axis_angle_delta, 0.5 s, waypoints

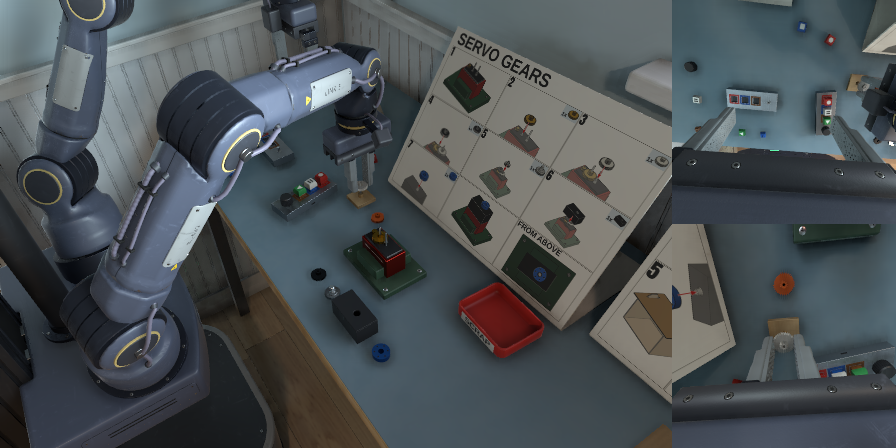R 523 -127 44, 0 0 -100, -100 1 0, 22. L 512 48 208, 0 0 -100, 0 -100 0, 110. Base. Camera 128 -775 662, 33 64 -69, 85 -53 -8

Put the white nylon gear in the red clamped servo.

right position: -0.1 0.0 0.6; rotation: -0.74 -0.25 0.63 0.1; gripper: 1.7
left position: 0.0 0.0 0.0; rotation: 0.19 -0.98 -0.05 0.1
